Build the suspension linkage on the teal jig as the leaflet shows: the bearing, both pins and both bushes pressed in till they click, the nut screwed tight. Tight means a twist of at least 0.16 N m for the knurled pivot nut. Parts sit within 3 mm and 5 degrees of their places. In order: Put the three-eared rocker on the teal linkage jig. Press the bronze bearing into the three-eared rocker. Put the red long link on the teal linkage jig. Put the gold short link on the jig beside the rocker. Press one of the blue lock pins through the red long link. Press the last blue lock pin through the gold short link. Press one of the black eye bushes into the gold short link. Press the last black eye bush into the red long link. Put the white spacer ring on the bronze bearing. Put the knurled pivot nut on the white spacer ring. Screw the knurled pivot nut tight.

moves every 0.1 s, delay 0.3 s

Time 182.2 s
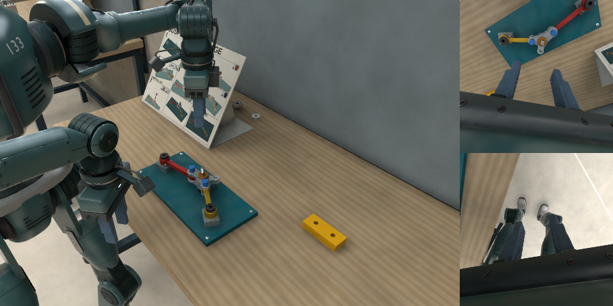C535 R447636379500600503479503402038e404562315 L483611439499600499504501600046e477571508

B497505477
B497503483
B498501489
hold
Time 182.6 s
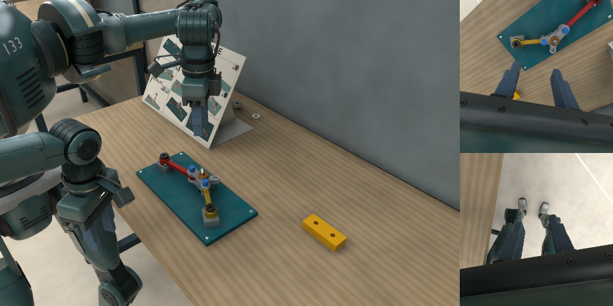C535 R443636376501600503471503404038e396562315 L484611433499600499513501599046e483571503

hold
hold
L503498508500496500500
L505496516500491500500
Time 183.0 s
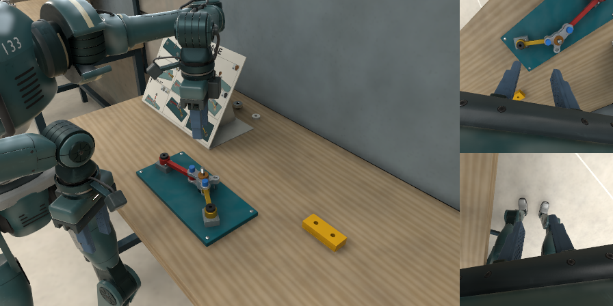C535 R442636375501600503468503405038e392562315 L484611431499600499516501599046e486571500

L508494523500486500500
L510492528500483500500
L510493530500482500500
L510494530500482500500
